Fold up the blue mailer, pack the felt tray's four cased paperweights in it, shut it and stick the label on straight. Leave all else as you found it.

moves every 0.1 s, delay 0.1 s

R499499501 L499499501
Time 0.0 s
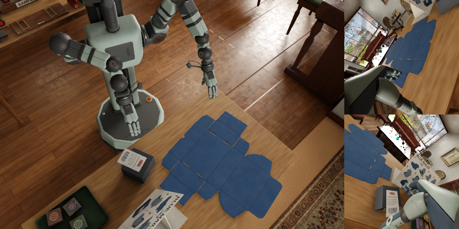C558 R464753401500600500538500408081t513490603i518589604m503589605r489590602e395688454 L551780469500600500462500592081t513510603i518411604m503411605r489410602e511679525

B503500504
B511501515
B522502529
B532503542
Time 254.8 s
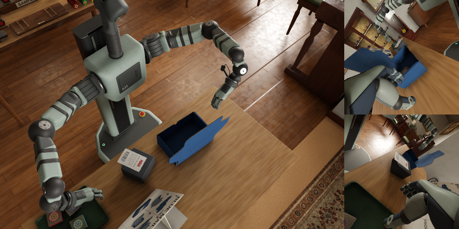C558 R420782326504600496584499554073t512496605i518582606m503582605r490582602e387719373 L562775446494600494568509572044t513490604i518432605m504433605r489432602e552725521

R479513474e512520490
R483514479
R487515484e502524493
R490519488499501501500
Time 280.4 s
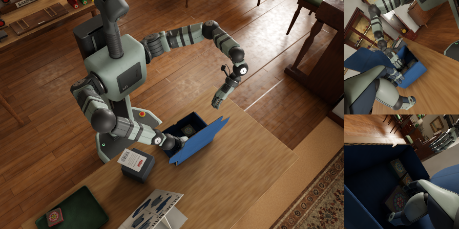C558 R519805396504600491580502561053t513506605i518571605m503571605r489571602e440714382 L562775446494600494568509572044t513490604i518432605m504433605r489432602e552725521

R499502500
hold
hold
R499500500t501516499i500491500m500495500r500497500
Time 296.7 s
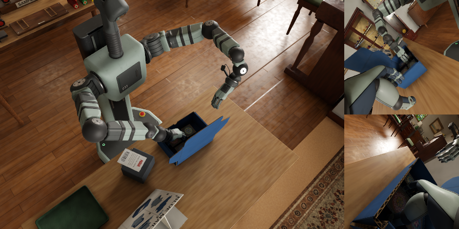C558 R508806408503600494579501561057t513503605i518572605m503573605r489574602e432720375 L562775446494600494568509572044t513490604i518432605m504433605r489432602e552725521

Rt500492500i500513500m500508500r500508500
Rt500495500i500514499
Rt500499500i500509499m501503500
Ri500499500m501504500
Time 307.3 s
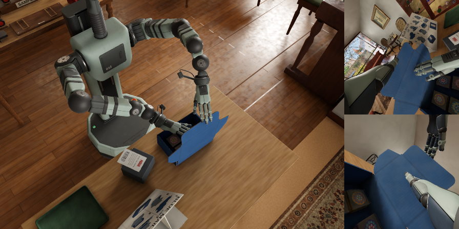C558 R518780400550582472572442461025t547587562i522621582m504629586r485622582e411724411 L534743415502599489484511598026t547413562i521377578m503371586r485378582e514711506

Rm499500500 L492509509498501500500
L492510509498501500500i502506507
Rm498501499 L493512509499501499500i503506507
Rm497501499 L494511507499500499500i503507508
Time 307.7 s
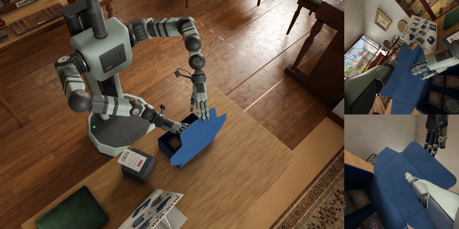C558 R518780401550582472572442461024t547587562i522621582m505628586r485622582e411724411 L532746418502599485484516598027t547413562i522376576m503371586r485378582e521714514

Li502508509
L498506501i502508509
Rm497502498 L499505500502501501500i501508509
Rm496502498 Li501508510
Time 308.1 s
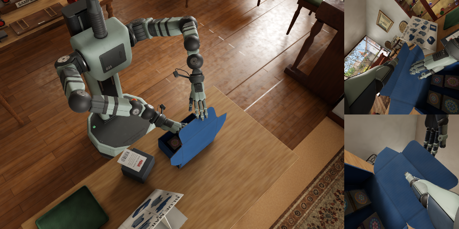C558 R518780401550582472572442461024t547587562i522621582m505628586r485622582e411724411 L531747420503598482484518597026t547413562i523377578m503371586r485378582e524716518

L499504501i501509510
Li500507508
Rm496502497 Li500508508
Li499507507
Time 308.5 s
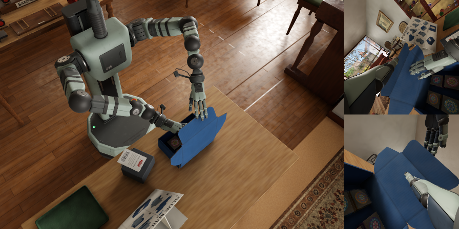C558 R518780401550582472572443461025t547587562i522621582m505629586r485622582e412724411 L531747420503598482484518597025t547413562i524379581m503371586r485378582e524716518

L500505500501500500500
Rm496502497 L501507498498500499500i499506506
L501509497495500499500i499506506
Rm495502496 L501510497494500499500
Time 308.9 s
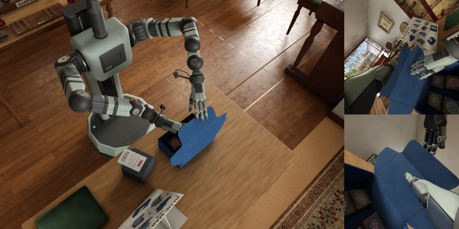C558 R518780401550582472572443461024t547587562i522621582m504628587r485622582e412724411 L531749419504598479485521596024t547413562i523381583m503371586r485378582e525717519

Rm496503495 L501512497494500499500i499504505
Rm497503495 L501513497494500499500i499504504
Rm498503495 L501515497495501499500
Rm499503495 L500516498496501499500
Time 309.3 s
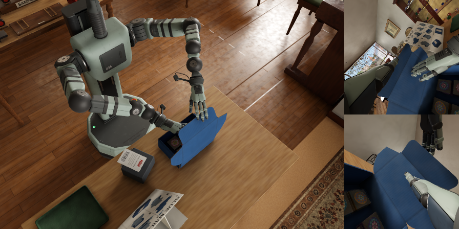C558 R518779400550582472572443461024t547587562i522621582m501628587r485622582e412724411 L532751417505594467485533593025t547413562i522380581m503371586r485378582e528723523

Rm500503494 L499517499496500499500
Rm502502497 L499518499497500499500i500506507
Rm503501498 L499518499497500499500
L499518499497500499500
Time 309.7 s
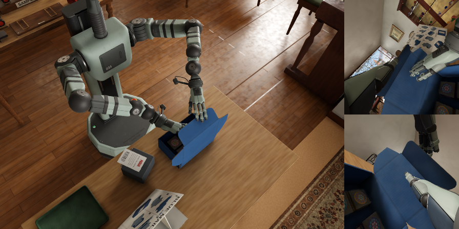C558 R518779400550582472572443460025t547587562i522621582m502629586r485622582e412724411 L531755416507591458486542590025t547413562i522379581m503371586r485378582e531728527

Rm501501498 L499517499497500500500
Rm501501498 L498516499497500500500
Rm500502497 L499515499497500499500
Rm500499500 L499513500497500499500
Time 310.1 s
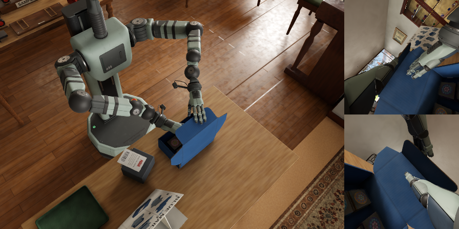C558 R518780400550582472572443460024t547587562i522621582m504627588r485622582e412724411 L531761416507587452486549586024t547413562i522382584m503371586r485378582e533733530

L499513500497500500500i500503503
L499513499498500500500i500503503
Rm500504495 L500512499499500499500i500502503
L499511499i500502502
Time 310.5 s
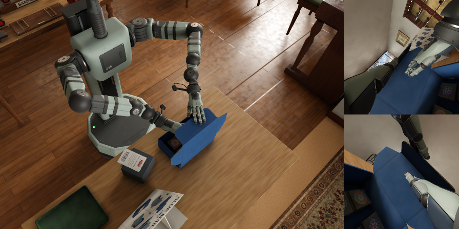C558 R518779400550582472572443460022t547587562i522621582m504624591r485622582e412724411 L531764416508584447487554583024t547413562i523381583m503371586r485378582e534737532

L499509499500500500500
hold
hold
L500504500502500500500i500501501
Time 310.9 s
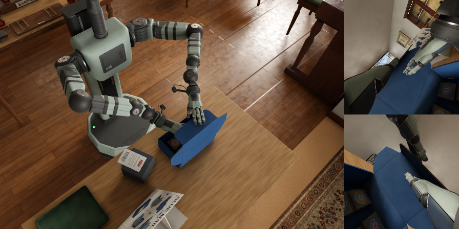C558 R518780400550582472572443460023t547587562i522621582m504626589r485622582e412724411 L530766416508583445487556582024t547413562i523381584m503371586r485378582e534739533

Li500501500
Li500501500
L500505499i500501499
L500507500i499500499
L499508500i499500498
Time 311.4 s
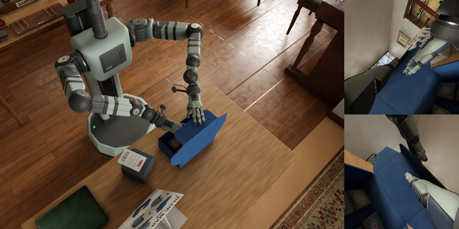C558 R518779400550582472572443460023t547587562i522621582m504626589r485622582e412724411 L530766416508583445487555582024t547413562i523381584m503371586r485378582e534739533

L499508500i500501498
L499507500
Li500503501
Rm500503496 Li500502501
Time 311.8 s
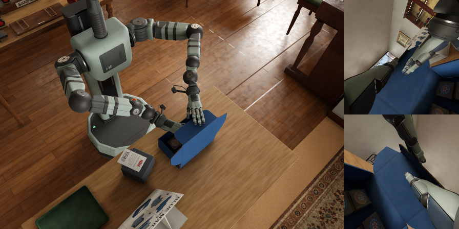C558 R518779400550582472572443460023t547587562i522621582m504626589r485622582e412724411 L530767416509583445487556582026t547413562i522379580m503370584r485377580e534740533

Li500502502r501502502
Rm500503495 Li500502503m500502502r501502503
Rm500504495 Lm500502503r501503503
Rm500504494 L500496499i500503504r501503504
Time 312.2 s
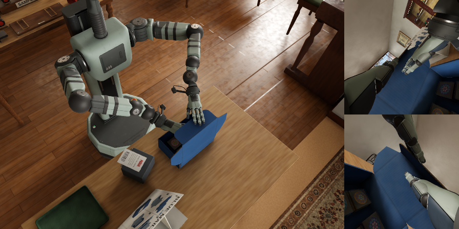C558 R518780400550582472572443460023t547587562i522621582m504626589r485622582e412724411 L530767416509583445487556582026t547413562i522379578m503370584r485377580e534740533

Rm500503494 L501485498r500502503
Rm500503494 L503476497i500503504r500503503e498490493
Rm500503494e500505499 L505471497i500500501m501500500r500503503
R491500500m500501497 L507473501502500500500i500499500m500500499
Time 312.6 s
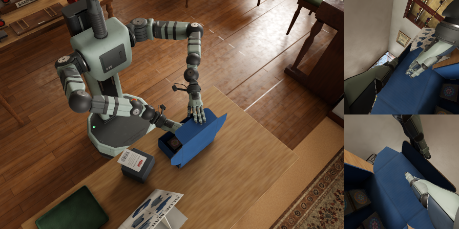C558 R518780400550582472572443460024t547587562i522621582m504628587r485622582e412724411 L531762415509584446487555583024t547413562i522381582m504372587r485379583e534737532

R480503498m500500499 L509476506504499501500i500501501r500499498
R475501496504500499500 L513479512506498501500i500499500m500499499r500498497
R477499496509499499500m500500499 L517483518508498501500r500497497
R481497495512498498500m500500499 L517488517507498505500i500499499
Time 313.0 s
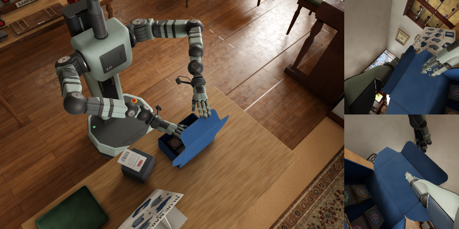C558 R512780399550582474572443459024t547587562i522621582m504626589r485622582e405724408 L536752417508587451485550586024t547413562i522380582m504371586r485380583e532730532

R483497493513498498500m500500499 L514492512505497510500i500500499
R485497492514498498500m500504495 L511495508503496513500i500499498
R486496490515498498500 L509497506502496514500i500498498
R486496489515498498500 L509497505502496515500
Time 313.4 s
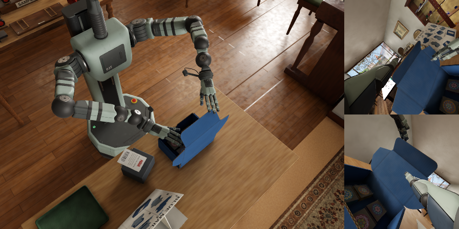C558 R505779397553584492571450451023t547587562i522621582m504624591r485622582e395725405 L542748423498591458476540588025t547413562i522381583m504371585r485378582e532727533

R486495490514498498500m500503496 L509497504502496515500
R487495490514499499500 L508497504502496515500i500499498
R487494489515499499500 L508497504502495516500
R487492489515500499500 L509497503502495516500
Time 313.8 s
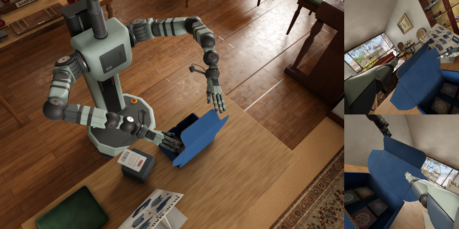C558 R499778393555583511571460443023t547587562i522621582m504626589r485622582e386727403 L546747425480590461462530588026t547413562i522379581m504371586r485378582e531726531

R487491490515502499500 L508497502502496516500i500499499
R487490490516503500500 L508498501502496516500
R487491489516503500500 L509498501502495516500
R488490487516503500500 L509498501502495516500i500498498
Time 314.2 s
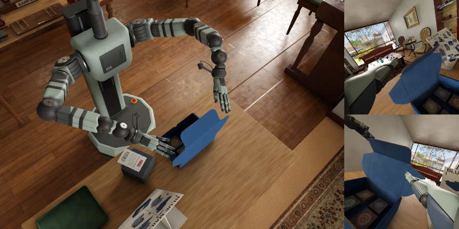C558 R494774389557577529570474433023t547587562i522621582m504626589r485622582e380727403 L550746426461584462451516585025t547413562i522380582m504371586r485378582e530725527

R489489487516503500500 L508498500502495516500
R490489487516503500500 L508499500502494516500
R493490487516503500500 L508500499502493516500
R497490487516503501500 L508503498502492516500
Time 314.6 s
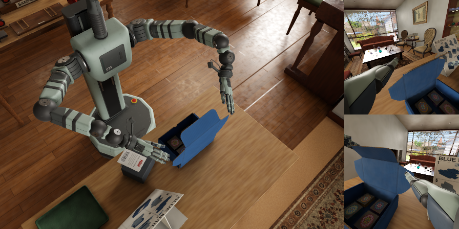C558 R489770383559568544566491426023t547587562i522621582m504626589r485622582e377728403 L553745425445573460442500581026t547413562i522379581m504371586r485378582e527723519

R501489488516504501500 L509505497502492515500
R506489488516505501500 L510506497502492515500
R510490487516505501500 L509505496502492515500
R514490486515505501500 L508506496502492514500
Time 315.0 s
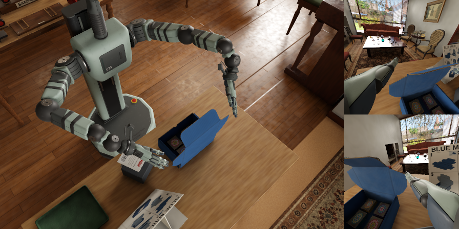C558 R490765378561556556562511422023t547587562i522621582m504626589r485622582e381728403 L558747423434560455435483574026t547413562i522379581m504371586r485378582e521722508

R516491486514506502500 L507507496502492514500
R516491487514506502500 L505507496502492514500
R515491489514505502500 L504507496502493514500
R514492492513505501500 L501506495501493513500
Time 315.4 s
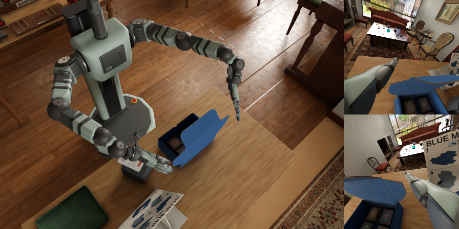C558 R497761371565544562555530422023t547587562i522621582m504626589r485622582e392728404 L561749420428547449432466565026t547413562i522379581m504371586r485378582e519727502

R514492496512505501500 L499507494501492512500e502508500
R514492499511506501500 L498506494501492511500
R516493502510506502500 L497506495501493509500
R517495504509505502500 L495506495501494508500
